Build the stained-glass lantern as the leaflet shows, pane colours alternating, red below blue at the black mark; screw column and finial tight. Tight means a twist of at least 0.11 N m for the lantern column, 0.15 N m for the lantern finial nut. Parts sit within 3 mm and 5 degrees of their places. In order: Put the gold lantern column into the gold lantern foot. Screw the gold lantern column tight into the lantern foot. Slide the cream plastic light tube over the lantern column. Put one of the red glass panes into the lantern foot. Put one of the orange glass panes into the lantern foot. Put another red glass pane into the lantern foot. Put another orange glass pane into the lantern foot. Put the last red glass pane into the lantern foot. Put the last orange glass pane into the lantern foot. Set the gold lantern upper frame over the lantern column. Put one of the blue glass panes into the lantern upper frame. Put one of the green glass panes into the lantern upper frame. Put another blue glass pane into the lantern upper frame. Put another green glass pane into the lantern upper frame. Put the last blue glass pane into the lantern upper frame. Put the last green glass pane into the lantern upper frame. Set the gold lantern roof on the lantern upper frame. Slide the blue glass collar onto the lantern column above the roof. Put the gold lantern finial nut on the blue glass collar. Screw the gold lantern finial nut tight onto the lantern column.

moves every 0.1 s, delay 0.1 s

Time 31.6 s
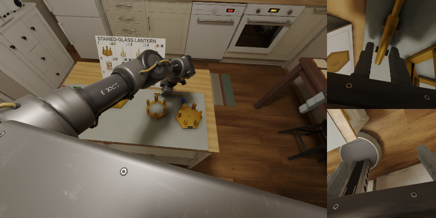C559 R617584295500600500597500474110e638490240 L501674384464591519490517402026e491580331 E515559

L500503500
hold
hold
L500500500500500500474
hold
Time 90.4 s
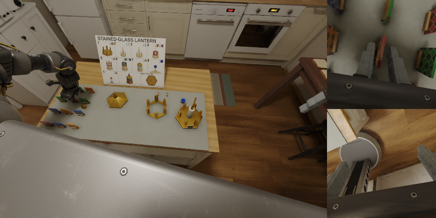C559 R617583295500600500597500474110e638490240 L362668370454588504509500600022e379564327 E515559

L501500500500500500478
hold
L500500500
hold
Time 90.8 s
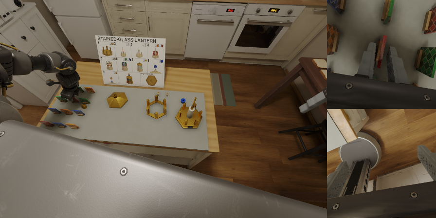C559 R617583295500600500597500474110e638490240 L362668370454588504509500600005e379564327 E515559

hold
hold
hold
hold
L500490500
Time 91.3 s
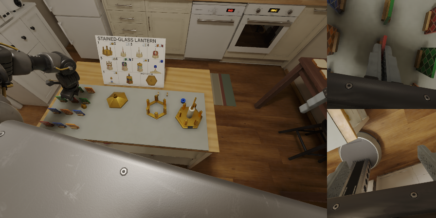C559 R617583295500600500597500474110e638490240 L362668370454588504509500600004e379564327 E515559

L501480500500501500500
L505468499500506500500
L512461498500511501500
L524459495500515500500
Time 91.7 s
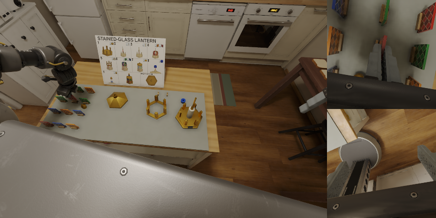C559 R617583295500600500597500474110e638490240 L366654370454588510520500598004e374557323 E515559

L535462492500518500500e490478490
L544468491500521500500
L549475490499523500500
L552480490499524500500
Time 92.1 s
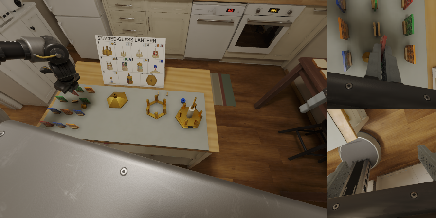C559 R617583295500600500597500474110e638490240 L381643366458588521545500589004e370549320 E515559

L554484489500525500500
L556487489500526500500e513490513
L557489489500527500500e518485517
L557491488499528500500e521489520
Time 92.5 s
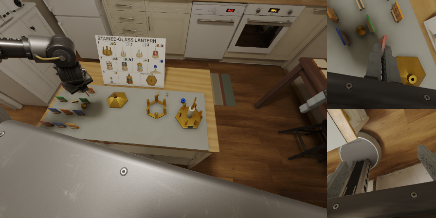C559 R617583295500600500597500474110e638490241 L404637362469588536574499567004e375545324 E515559

L558493487499529500500e522495520
L558494488499530500500e523496519
L557496488500530500500e525497519
L557497487500530500500
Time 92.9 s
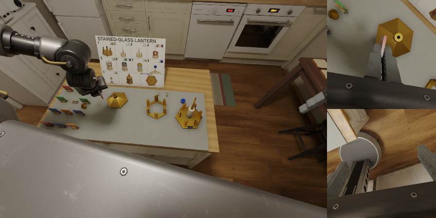C559 R617583295500600500597500474110e638490240 L427634357485588545595501530004e385543333 E515559

L559497487500531499500
L559498487499531499500
L558499486500531500500
L558501485500531500500e528506516
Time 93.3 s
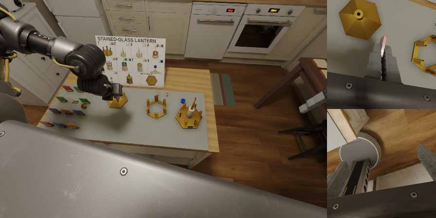C559 R617583295500600500597500474110e638490241 L454634350508588546598501481004e397545340 E515559

L558501485500530499500e525507512
L558501485499530499500
L557502485499530499500
L558503485500530499500
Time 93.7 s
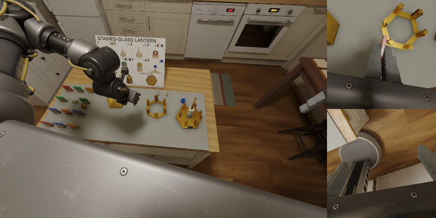C559 R617583295500600500597500474110e638490240 L475634345525589539584500446004e408549345 E515559

L557504485500529500500
L557504485500528500500
L556505485500527499500
L556507485500526499500
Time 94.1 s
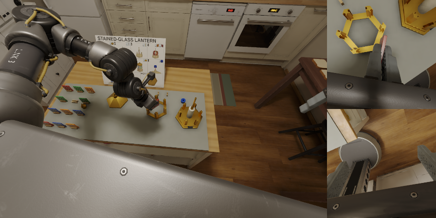C559 R617583295500600500597500474110e638489240 L502636337540588525552501414004e420556349 E515559

L556508485500525499500
L555508486499523500500
L554510487499522500500
L553512488500521500500
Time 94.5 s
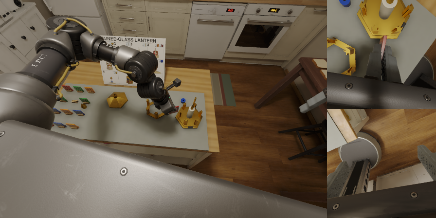C559 R617583295500600500597500474110e638490240 L522639332545589511524500403004e437562350 E515559

L551514488500519499500e541512498
L542514492500515499500
L531514495500510499500
L516514498500505500500
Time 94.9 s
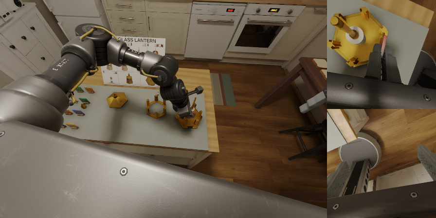C559 R617583295500600500597500474110e638490240 L540645328547588501502500400004e451567349 E515559

L505512500500502500500
L500507500
L499503501
hold
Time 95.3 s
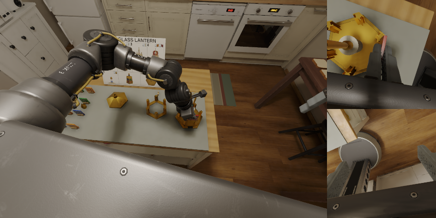C559 R617583295500600500597500474110e638490240 L542649328547588500500500400004e453570348 E515559

hold
hold
hold
L499501500
L499502500
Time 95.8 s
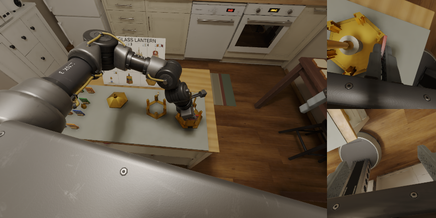C559 R617583295500600500597500474110e638490240 L541649328547588500500500400004e453570348 E515559

L500504500
L500505500
L500506499
L500505499
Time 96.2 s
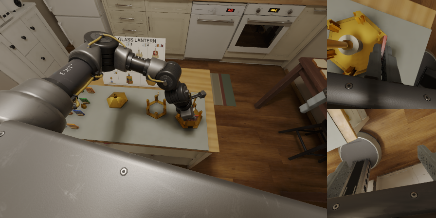C559 R617583295500600500597500474110e638490240 L541651328547588500500500400004e453571348 E515559

hold
hold
hold
L500509500
L500519500
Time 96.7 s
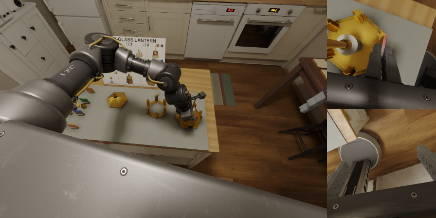C559 R617583295500600500597500474110e638490240 L541652328547588500500500400004e453573348 E515559

L500525500
L500523500
L500517500
L500510500
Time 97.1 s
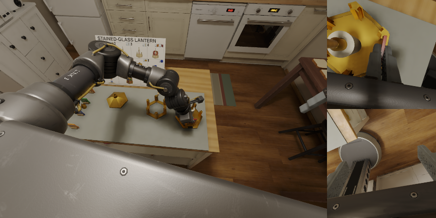C559 R617583295500600500597500474110e638490240 L541661328547588500500500400004e453579345 E515559

hold
L500501500500500500515
L500500500500500500511
hold
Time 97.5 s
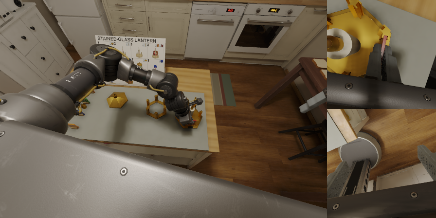C559 R617583295500600500597500474110e638490240 L541663328547588500500500400004e453580345 E515559

hold
hold
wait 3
L499491500
L499482500
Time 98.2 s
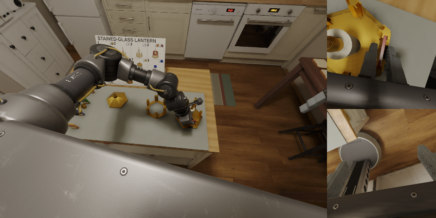C559 R617583295500600500597500474110e638490240 L541663328547588500500500400015e453579346 E515559

L495480503500498500500
L488484507500494500500
L474489512500489500500
L462491518500484500507
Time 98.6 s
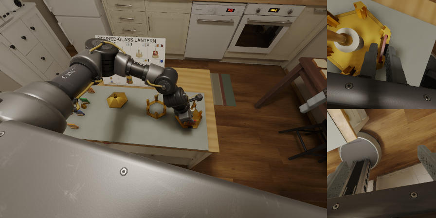C559 R617583295500600500597500474110e638490240 L538655330547588503506500400015e447575348 E515559

L452493520500480500500e458492502
L447494520500476500500e456492500
L446496518500474500500e457495497
L445497517500472500500e460495495
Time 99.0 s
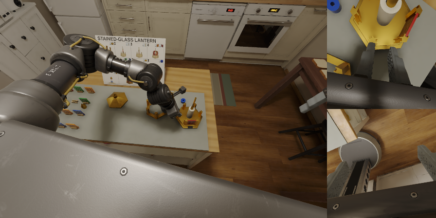C559 R617583295500600500597500474110e638490240 L518653338544588517536500407022e429572347 E515559

L444498515500470500500
L443498514500469501500
L442498512500468501500
L441498510500466500500
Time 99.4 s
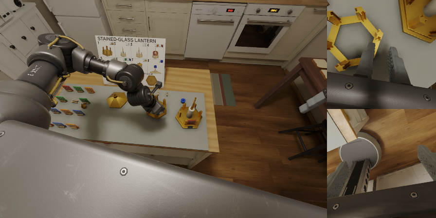C559 R617583295500600500597500474110e638490240 L495652344533588533571500430022e415570345 E515559

L441499508500466500500e489486498
L441500506500466501500e497483502
L441500505500465501500e505477505
L442501503500465501500e511472508
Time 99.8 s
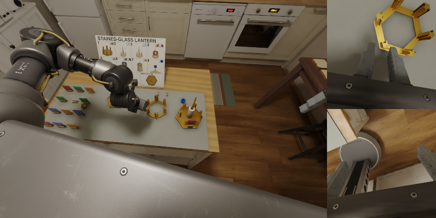C559 R617583295500600500597500474110e638490240 L470651347514588545596499472022e411563345 E515559

L442501500500465501500e513474507
L440501498500465502500e510478506
L440501496500465502500e504482503
L440501494500465501500e493486498
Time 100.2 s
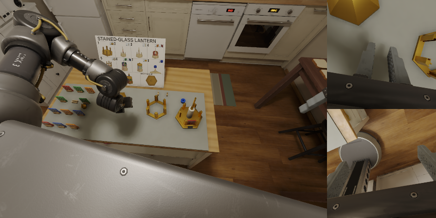C559 R617584295500600500597500474110e638490241 L443652347488588545596499527022e412554347 E515559

L439501492500465501500
L440502490499466501500
L441502487499467501500
L442503485500468501500
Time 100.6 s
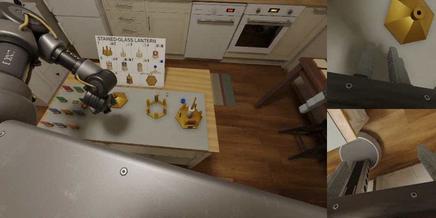C559 R617584295500600500597500474110e638490240 L421652343470589536576499565022e400552342 E515559

L443503483500469501500
L444503481500471501500
L445504480500473500500
L447506478500475500500
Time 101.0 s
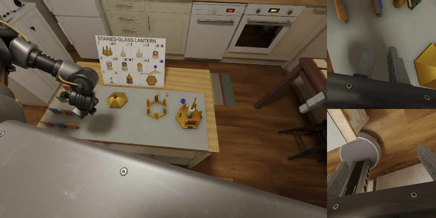C559 R617584295500600500597500474110e638490240 L398654336457588520542500591022e382551330 E515559

L451507477500478500500
L459508479500482500500
L472508485500488500500e478507474
L483507491499493501500e487508485
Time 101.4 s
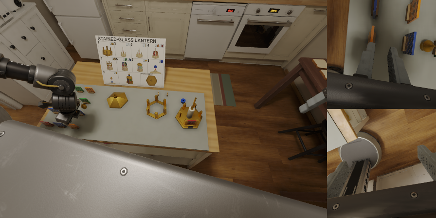C559 R617583295500600500597500474110e638490241 L379657328454589507514500599022e368553316 E515559

L493504496
hold
L501500500501500500500
hold
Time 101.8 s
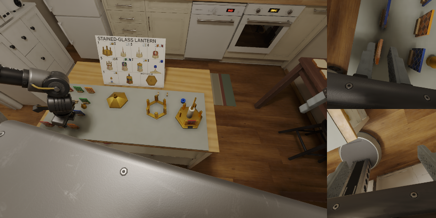C559 R617583295500600500597500474110e638490240 L376658326453588504510500600022e367554315 E515559

L500500500500500500500
L500505500
L501513500e502510502
L501519499e501516500
